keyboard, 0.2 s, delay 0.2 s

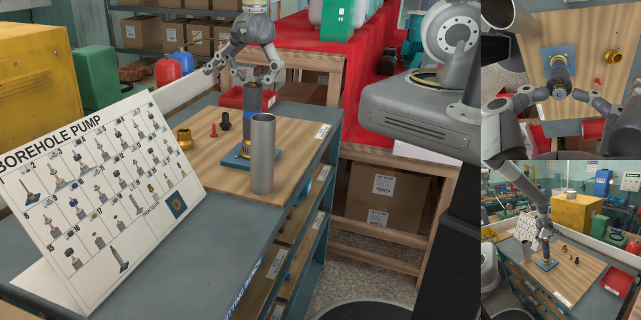R 30 295 1014, -2 100 1, -84 -3 53, 38, tips 0 -32 158, 30 125 157, 0 30 160, -30 125 157. Base. Camera 546, 0 47 88, 100 0 0

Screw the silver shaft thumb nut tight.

> s1 q21
